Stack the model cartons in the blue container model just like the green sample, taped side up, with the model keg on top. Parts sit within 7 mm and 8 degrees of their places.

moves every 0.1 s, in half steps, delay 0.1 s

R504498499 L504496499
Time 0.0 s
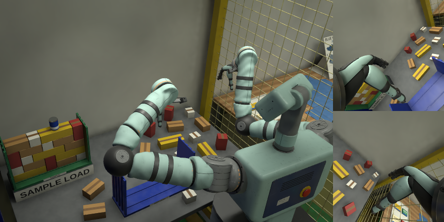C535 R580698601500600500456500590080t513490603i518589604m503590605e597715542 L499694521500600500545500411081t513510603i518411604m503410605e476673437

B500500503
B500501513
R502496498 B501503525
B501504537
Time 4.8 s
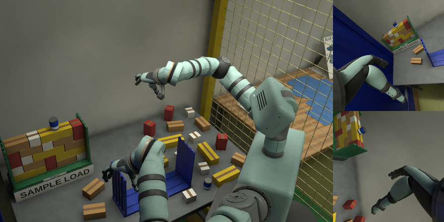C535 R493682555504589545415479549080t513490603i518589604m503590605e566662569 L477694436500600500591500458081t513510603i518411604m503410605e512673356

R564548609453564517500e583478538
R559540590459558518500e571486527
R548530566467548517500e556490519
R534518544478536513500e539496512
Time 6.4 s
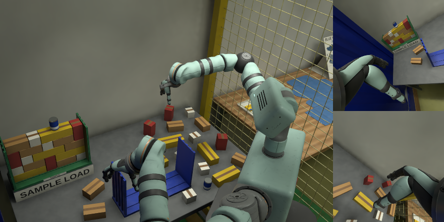C535 R511714585500600500462500593069t513499605i518579607m503583605e592662583 L477694436500600500591500458081t513510603i518411604m503410605e512673356

R521592520500498500500i500504498
R519592521i500504498
R519592521i500504498
R519592521t500504500i500506498m500499500
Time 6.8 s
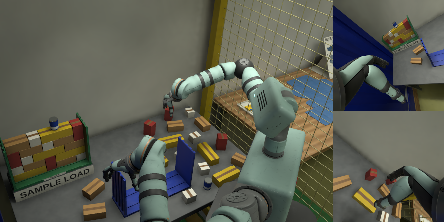C535 R515735590500600500461500592067t513500605i517579607m503580605e595671587 L477694436500600500591500458081t513510603i518411604m503410605e512673356

R519592519t500511501i500501500m500496500
R519592519t500499500i500503498m500499500
R519590519m500501500e491538503
R517586519i500503498m500502500
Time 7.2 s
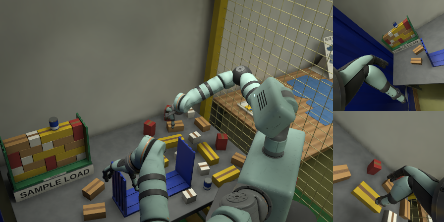C535 R519757595501600500461500592062t513504605i517580607m504578605e595681589 L477694436500600500591500458081t513510603i518411604m503410605e512673356

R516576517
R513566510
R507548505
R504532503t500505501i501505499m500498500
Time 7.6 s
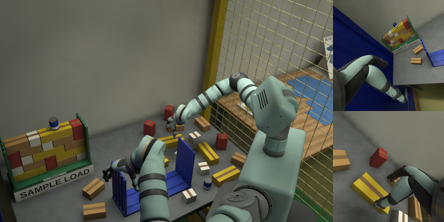C535 R522774598501600500461500592067t513500605i517579607m503579605e593689589 L477694436500600500591500458081t513510603i518411604m503410605e512672356

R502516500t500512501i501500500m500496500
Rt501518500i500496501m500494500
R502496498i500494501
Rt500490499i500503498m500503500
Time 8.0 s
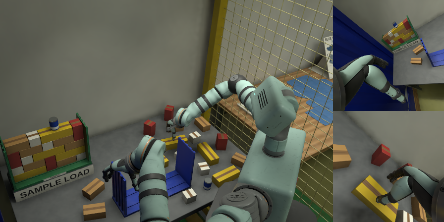C535 R522777598500600500461500592052t513512605i518578607m504575605e592692589 L477694436500600500591500458081t513510603i518411604m503410605e512672356

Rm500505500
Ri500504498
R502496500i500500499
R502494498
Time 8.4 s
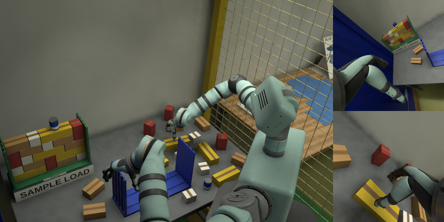C535 R522777598500600500461500592066t513501605i518581605m503579605e592692589 L477694436500600500591500458081t513510603i518411604m503410605e512672356

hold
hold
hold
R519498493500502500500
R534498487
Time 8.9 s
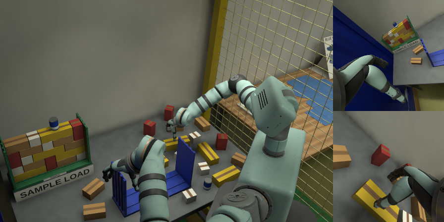C535 R522777598500600500461500592067t513499605i518579605m503579605e593692589 L477694436500600500591500458081t513510603i518411604m503410605e512672356

R534498487500504500500
R528498488
R517498495
hold
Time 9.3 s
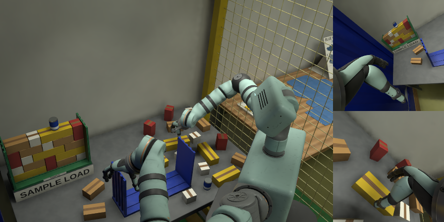C535 R528777596500600500464500593067t513499605i518579605m503579605e597691590 L477694436500600500591500458081t513510603i518411604m503410605e512672356

hold
hold
R500506498
R502518498
